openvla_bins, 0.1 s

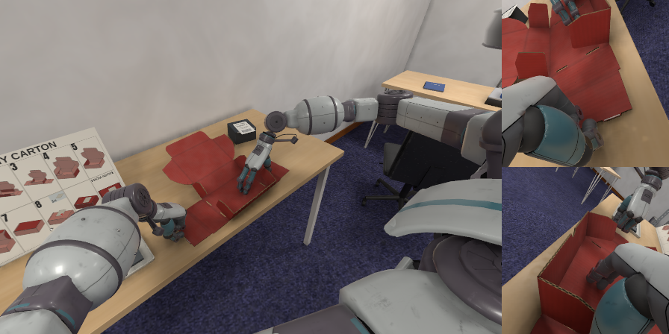R 23 60 954, -4 79 61, -68 43 -60, 119, tips 22 -16 150, 30 130 153, 6 130 155. L -259 232 767, -15 83 53, -48 41 -77, 0, tips 44 -73 132, 30 -53 80, 8 -50 81. Base. Camera 1480, -1 -78 -62

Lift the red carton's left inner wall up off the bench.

128 128 128 128 128 128 237 128 128 128 128 128 128 128 128 128 128 128 128 128 128 128 0 129 127 127 128 128 128 128 128 128 128 128 128
